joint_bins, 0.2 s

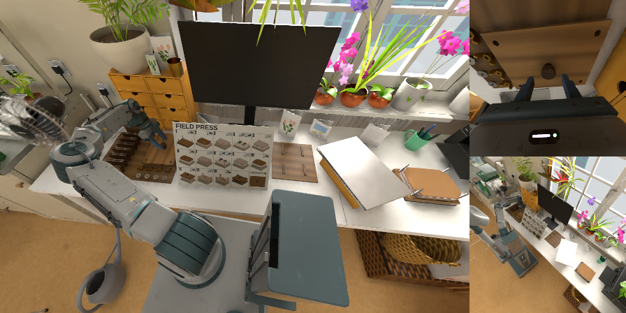R joints 16 82 -70 71 54 77 98, 410 -477 72, -34 -2 -94, 6 -100 0, 56. Torso joints 506. Base. Head -80 53. Camera -64 77 775, 10 -60 -79, -99 -17 0

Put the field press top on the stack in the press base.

129 132 132 127 130 124 130 130 128 128 128 128 128 128
